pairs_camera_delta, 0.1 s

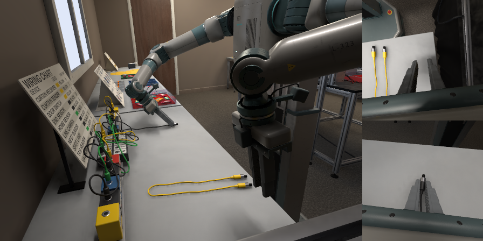R -52 14 1162, 68 64 37, 17 35 -92, 13. L 182 144 485, 22 89 40, 26 34 -90, 24. Base. Camera 447, -6 -93 -36

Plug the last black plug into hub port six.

R: position x=-1 y=-13 z=-8 rotation rx=-0.4 ry=-0.8 rz=+2.0 grip=-13 | L: position x=+0 y=+0 z=+0 | base forward=+0 left=+0 turn_left=+0.0
